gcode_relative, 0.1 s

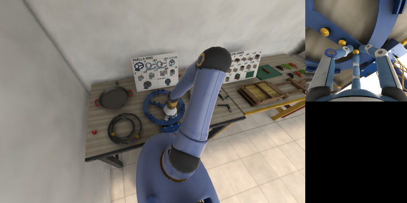R 377 -91 44, 0 -1 -100, -99 -14 0, 19, tips 0 -17 147, 15 9 147, -15 9 147. Base. Camera 11 132 807, 57 -15 -81, -25 -97 0

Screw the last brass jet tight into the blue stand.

G91 G1 X0.0 Y0.0 Z0.0 A0.0 B0.0 C1.3 S9.2
M100 (thumb) 0.0 3.3 0.1
M100 (index) -1.9 -1.7 0.1
M100 (middle) 2.0 -1.3 0.2
